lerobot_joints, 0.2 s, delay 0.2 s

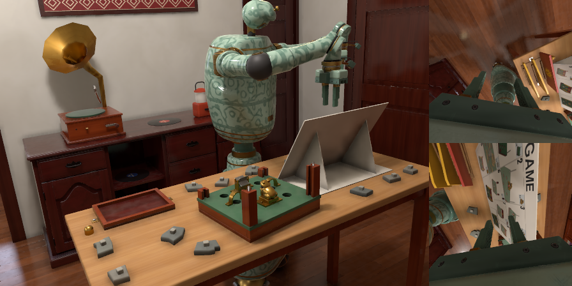R joints 97 44 -80 101 136 -125 37, 486 -216 286, 0 -1 -100, 90 -44 0, 34. L joints 94 69 -68 120 151 -137 -54, 390 322 323, 0 0 -100, 37 -93 0, 62. Torso joints 338. Base. Camera 835 -1567 555, -52 81 -29, 85 52 -6
{"right_j1.pos": 97.1, "right_j2.pos": 43.9, "right_j3.pos": -80.1, "right_j4.pos": 100.8, "right_j5.pos": 135.7, "right_j6.pos": -124.9, "right_j7.pos": 37.1, "right_grip.pos": 31, "left_j1.pos": 94.2, "left_j2.pos": 68.7, "left_j3.pos": -68.2, "left_j4.pos": 120.3, "left_j5.pos": 150.9, "left_j6.pos": -136.8, "left_j7.pos": -53.5, "left_grip.pos": 56, "t1.pos": 338.2, "forward.pos": 0.0, "left.pos": 0.0, "turn_left.pos": 0.0}

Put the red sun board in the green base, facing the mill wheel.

{"right_j1.pos": 94.8, "right_j2.pos": 30.3, "right_j3.pos": -81.8, "right_j4.pos": 100.0, "right_j5.pos": 130.5, "right_j6.pos": -120.2, "right_j7.pos": 48.2, "right_grip.pos": 31, "left_j1.pos": 94.1, "left_j2.pos": 68.7, "left_j3.pos": -68.1, "left_j4.pos": 120.3, "left_j5.pos": 150.8, "left_j6.pos": -136.7, "left_j7.pos": -53.6, "left_grip.pos": 56, "t1.pos": 338.6, "forward.pos": 0.0, "left.pos": 0.1, "turn_left.pos": 0.0}
